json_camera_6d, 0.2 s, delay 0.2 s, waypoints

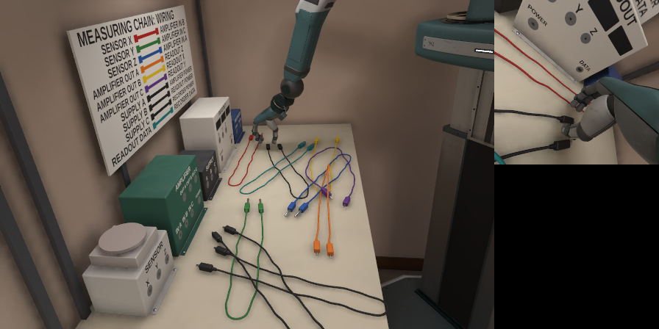R 73 -91 1363, 17 81 57, -89 -13 44, 36, tips 16 21 124, 24 72 125, 7 72 125. Base. Camera 567, -9 -89 -44
{"arm": {"position": [0.073, -0.091, 1.363], "rotation": [-0.431, 0.579, -0.693, -0.886, -0.127, 0.445], "gripper": 0.036, "thumb": [0.016, 0.021, 0.124], "index": [0.024, 0.072, 0.125], "middle": [0.007, 0.072, 0.125]}, "base": [0.000, 0.000, 0.000]}

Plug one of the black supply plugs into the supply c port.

{"arm": {"position": [0.073, -0.072, 1.384], "rotation": [-0.426, 0.579, -0.695, -0.889, -0.124, 0.441], "gripper": 0.031, "thumb": [0.016, 0.023, 0.124], "index": [0.023, 0.071, 0.125], "middle": [0.007, 0.069, 0.125]}, "base": [0.000, 0.000, 0.000]}
